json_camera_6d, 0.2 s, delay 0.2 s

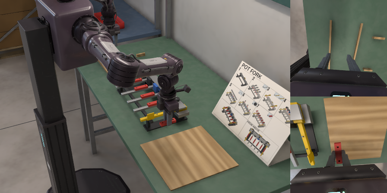R 98 106 1580, 3 84 54, 41 49 -77, 19. L -204 -308 2183, 2 83 55, 91 -24 34, 54. Base. Camera 1084, -3 -84 -55
{"right": {"position": [0.098, 0.106, 1.580], "rotation": [0.910, -0.246, 0.333, 0.413, 0.486, -0.770], "gripper": 0.019}, "left": {"position": [-0.204, -0.308, 2.183], "rotation": [-0.415, -0.495, 0.763, 0.910, -0.244, 0.336], "gripper": 0.054}, "base": [0.000, 0.000, 0.000]}

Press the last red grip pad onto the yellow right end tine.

{"right": {"position": [0.083, 0.053, 1.662], "rotation": [0.910, -0.247, 0.333, 0.413, 0.488, -0.769], "gripper": 0.001}, "left": {"position": [-0.205, -0.308, 2.183], "rotation": [-0.415, -0.495, 0.763, 0.910, -0.245, 0.336], "gripper": 0.054}, "base": [0.000, 0.000, 0.000]}
